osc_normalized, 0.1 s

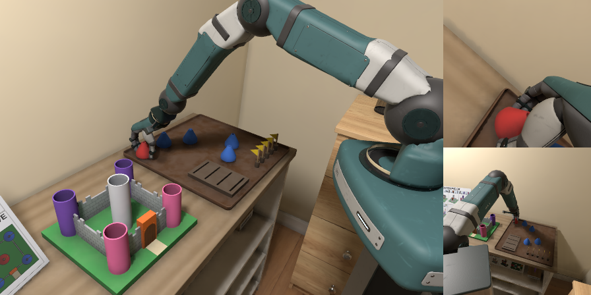R 617 -382 24, -1 -1 -100, 82 -57 0, 47, tips 15 14 124, 21 77 125, 4 76 126. Base. Camera 402 454 557, -4 -86 -51, -100 -1 9

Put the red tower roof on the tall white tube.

[0.000, 0.000, 0.018, 0.000, 0.000, 0.000, 0.33, 0.000, 0.000, 0.000, 0.000, 0.000, 0.000, 0.000, -0.012, -0.005, 0.000, 0.000, 0.000]
